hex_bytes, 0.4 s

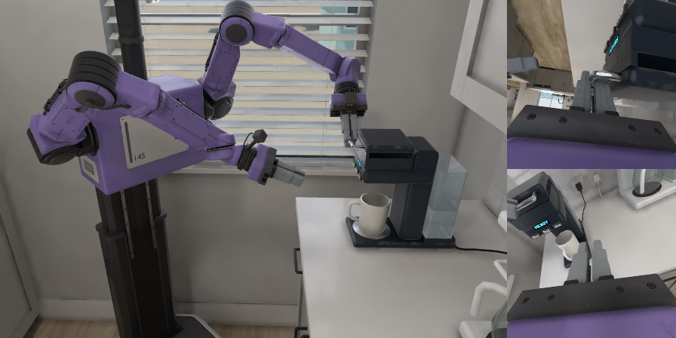R 111 476 909, 93 36 -11, -18 19 -96, 10. L 262 416 1033, 0 70 -71, 100 -1 -2, 9. Camera 727, 0 44 90, 100 0 0

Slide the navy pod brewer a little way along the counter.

790630977A9E8705B6FFF7FF800801801800801FF2
